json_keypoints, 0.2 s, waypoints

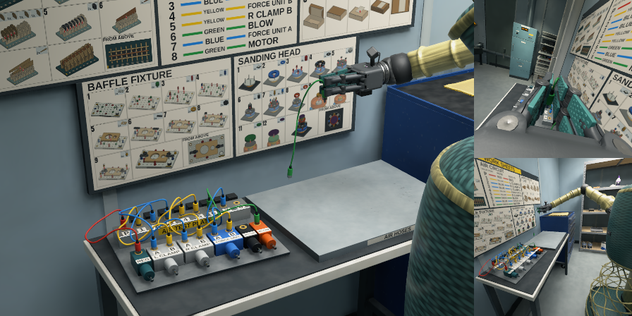R 781 -331 369, 24 97 -5, 97 -24 -1, 12. Base. Camera -415 922 931, 72 -57 -41, -63 -78 -2
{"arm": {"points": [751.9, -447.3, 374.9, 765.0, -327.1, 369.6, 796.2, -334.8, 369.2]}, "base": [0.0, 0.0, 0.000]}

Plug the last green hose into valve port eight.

{"arm": {"points": [755.1, -442.7, 369.2, 774.8, -323.9, 366.6, 794.2, -328.8, 366.4]}, "base": [0.1, 0.0, 0.000]}
